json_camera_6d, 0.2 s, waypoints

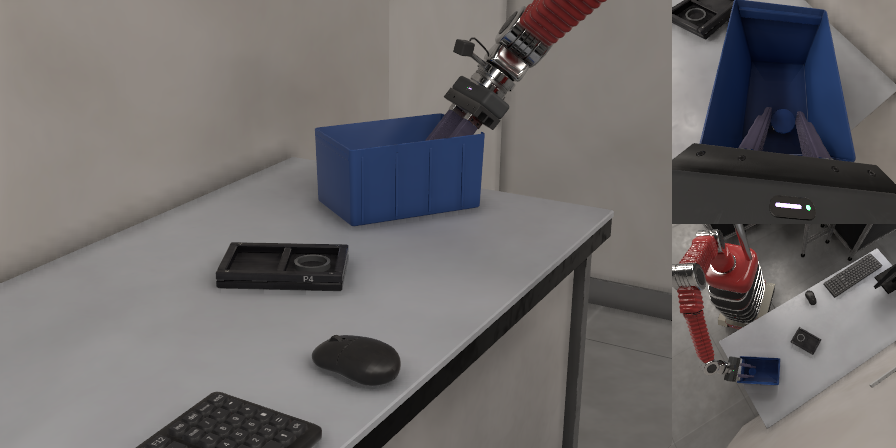R 145 -89 1785, -61 79 10, -28 -32 90, 46. Camera 570, -1 -94 -34
{"arm": {"position": [0.145, -0.089, 1.785], "rotation": [-0.746, -0.520, -0.416, -0.278, -0.324, 0.904], "gripper": 0.046}}

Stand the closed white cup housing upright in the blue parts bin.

{"arm": {"position": [0.145, -0.087, 1.786], "rotation": [-0.751, -0.513, -0.415, -0.278, -0.325, 0.904], "gripper": 0.058}}
